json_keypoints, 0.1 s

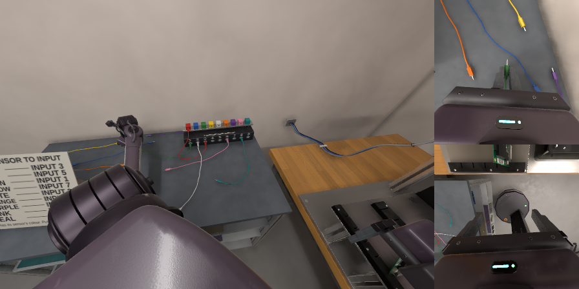R 325 -157 1118, 0 0 -100, -56 -83 0, 110. L 205 799 882, -14 43 -89, 90 42 6, 11. Base. Head 42 45. Camera 114 58 1463, 52 47 -71, 67 -74 0
{"right": {"points": [324.7, -156.2, 1238.0, 361.1, -102.6, 1117.9, 288.5, -210.4, 1118.1]}, "left": {"points": [221.7, 746.9, 988.9, 218.9, 805.0, 882.9, 191.2, 792.1, 881.0]}, "base": [0.0, 0.0, 0.000], "head": [0.734, 0.787]}

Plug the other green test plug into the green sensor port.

{"right": {"points": [324.8, -156.8, 1238.0, 361.2, -103.0, 1117.9, 288.5, -210.8, 1118.0]}, "left": {"points": [239.0, 700.7, 1006.0, 236.9, 763.9, 903.5, 218.2, 757.1, 901.6]}}
